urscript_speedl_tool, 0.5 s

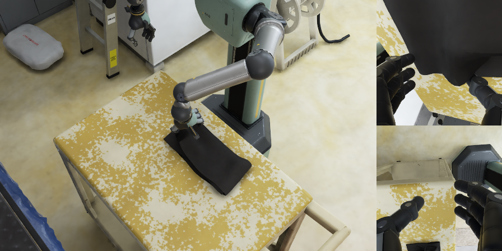R -227 1326 1446, 0 100 0, 74 0 67, 45, tips 0 -32 145, 23 31 147, 0 31 147, -23 31 147. L -25 1459 1072, 8 91 40, -88 25 -40, 74, tips 0 47 145, 23 -44 146, 0 -45 146, -23 -45 146. Camera 2355, -1 81 59, 100 1 0

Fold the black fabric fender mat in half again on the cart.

speedl(in_tool([0.000, 0.000, 0.000, 0.00, 0.00, 0.00]), a=5) # right
rq_move(163) # right
set_thumb([0.000, 0.000, 0.000]) # right
set_index([0.000, 0.000, 0.000]) # right
set_middle([0.000, 0.000, 0.000]) # right
set_ring([0.000, 0.000, 0.000]) # right
speedl(in_tool([0.010, 0.014, 0.029, -0.13, 0.07, 0.00]), a=5) # left
rq_move(124) # left
set_thumb([0.000, -0.007, 0.000]) # left
set_index([0.000, 0.003, 0.000]) # left
set_middle([0.000, 0.006, 0.000]) # left
set_ring([0.000, 0.006, 0.000]) # left
